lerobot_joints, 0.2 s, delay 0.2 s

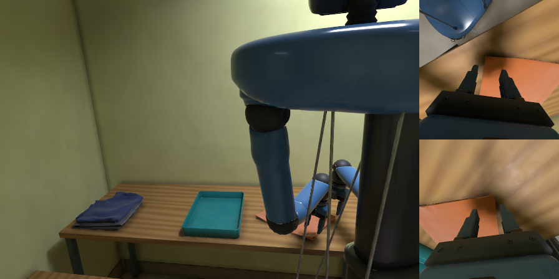R joints 8 1 99 6 -94 -132, 461 -246 60, 10 10 -99, -82 -55 -14, 48. L joints -53 7 92 -8 -97 -4, 350 -86 61, 12 7 -99, 82 56 14, 48. Torso joints 744. Base. Camera -578 458 746, 96 -12 -25, -14 -99 -7
{"right_j1.pos": 8.2, "right_j2.pos": 0.8, "right_j3.pos": 98.6, "right_j4.pos": 6.3, "right_j5.pos": -94.3, "right_j6.pos": -131.6, "right_grip.pos": 51, "left_j1.pos": -52.6, "left_j2.pos": 6.7, "left_j3.pos": 91.7, "left_j4.pos": -8.1, "left_j5.pos": -96.9, "left_j6.pos": -4.1, "left_grip.pos": 51, "t1.pos": 744.4, "forward.pos": 0.0, "left.pos": 0.0, "turn_left.pos": 0.0}

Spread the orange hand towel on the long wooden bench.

{"right_j1.pos": 8.0, "right_j2.pos": 1.0, "right_j3.pos": 96.5, "right_j4.pos": 6.3, "right_j5.pos": -92.4, "right_j6.pos": -132.1, "right_grip.pos": 51, "left_j1.pos": -52.3, "left_j2.pos": 6.6, "left_j3.pos": 89.9, "left_j4.pos": -8.0, "left_j5.pos": -95.0, "left_j6.pos": -4.1, "left_grip.pos": 51, "t1.pos": 744.4, "forward.pos": 0.0, "left.pos": 0.0, "turn_left.pos": 0.0}
